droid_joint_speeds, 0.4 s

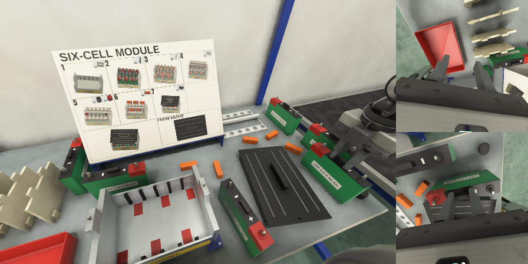R joints 107 109 -102 123 -92 96 -77, 256 -461 107, 0 0 -100, -100 -1 0, 28. L joints 129 82 -107 123 -74 105 -75, 320 341 216, 0 0 -100, 89 -45 0, 50. Torso joints 410. Base. Head -17 43. Camera 120 -25 439, 71 -21 -68, -29 -96 0

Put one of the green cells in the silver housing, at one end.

[0.12, -0.05, 0.20, -0.03, 0.15, 0.28, 0.02, 1.00, -0.01, 0.00, 0.00, 0.01, -0.01, -0.01, 0.00, 0.54, 0.004, 0.000, 0.000, 0.000, 0.00, 0.00]
